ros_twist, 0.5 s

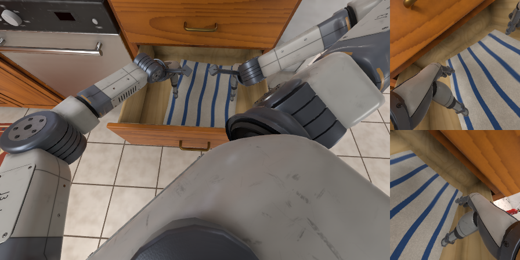R 266 -417 600, -1 -5 -100, 63 -78 4, 96, tips 15 -12 123, 21 105 124, 4 106 125, -13 107 122, -28 103 103. L 428 -255 601, -7 -12 -99, -63 77 -5, 96, tips 15 12 123, 21 -106 124, 4 -106 125, -13 -107 122, -28 -104 102. Camera 82 -38 1074, 28 -25 -93, -67 -75 0

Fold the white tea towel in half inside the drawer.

right_twist: {linear: {x: 0.000, y: 0.000, z: -0.030}, angular: {x: 0.00, y: 0.00, z: 0.00}}
right_gripper: {position: 0.096}
right_thumb: {thumb_x: 0.000, thumb_y: 0.000, thumb_z: 0.000}
right_index: {index_x: 0.000, index_y: 0.000, index_z: 0.000}
right_middle: {middle_x: 0.000, middle_y: 0.000, middle_z: 0.000}
right_ring: {ring_x: 0.000, ring_y: 0.000, ring_z: 0.000}
right_little: {little_x: 0.000, little_y: 0.000, little_z: 0.000}
left_twist: {linear: {x: -0.001, y: 0.000, z: -0.031}, angular: {x: 0.00, y: 0.00, z: 0.00}}
left_gripper: {position: 0.096}
left_thumb: {thumb_x: 0.000, thumb_y: 0.000, thumb_z: 0.000}
left_index: {index_x: 0.000, index_y: 0.000, index_z: 0.000}
left_middle: {middle_x: 0.000, middle_y: 0.000, middle_z: 0.000}
left_ring: {ring_x: 0.000, ring_y: 0.000, ring_z: 0.000}
left_little: {little_x: 0.000, little_y: 0.000, little_z: 0.000}
